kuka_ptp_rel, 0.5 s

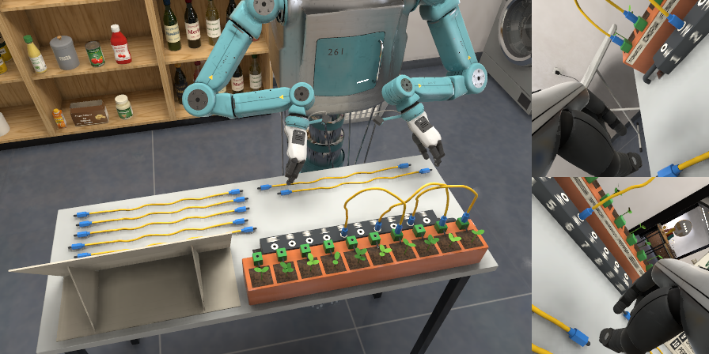R joints 31 44 -69 136 -12 -108 71, 368 -227 77, 12 -31 -94, 97 -17 18, 13, tips 15 27 124, 15 66 125, 6 44 74. L joints 30 30 -67 128 -21 -115 66, 384 188 77, 13 36 -93, -94 -24 -23, 15, tips 15 -25 125, 15 -69 126, 6 -43 74. Torso joints 332. Base. Camera 1208 -446 987, -68 12 -72, 19 98 -1

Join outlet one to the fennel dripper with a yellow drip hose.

R: GRIP(13.0)
L: PTP_REL {A1 -1.76, A2 -1.34, A3 -1.07, A4 -1.88, A5 -0.86, A6 -0.01, A7 -14.56}
L: GRIP(15.2)
